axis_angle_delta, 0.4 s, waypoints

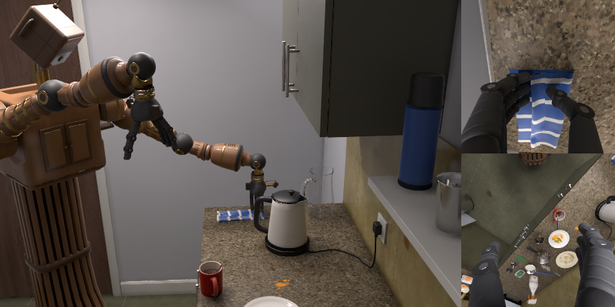R 681 2 556, 0 0 -100, 0 100 0, 126, tips 0 -75 145, 23 74 147, 0 74 147, -23 74 147. L 494 690 24, 0 0 -100, 74 -67 0, 26, tips 0 23 145, 23 -21 147, 0 -21 147, -23 -21 146. Camera 1717 -712 986, -66 67 -35, 72 70 -3

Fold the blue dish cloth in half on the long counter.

right position: 0.0 0.0 0.0
left position: 0.0 0.0 1.3; gripper: 2.8; thumb: 0.0 0.0 0.0; index: 0.0 -0.1 0.0; middle: 0.0 0.0 0.0; ring: 0.0 -0.1 0.0
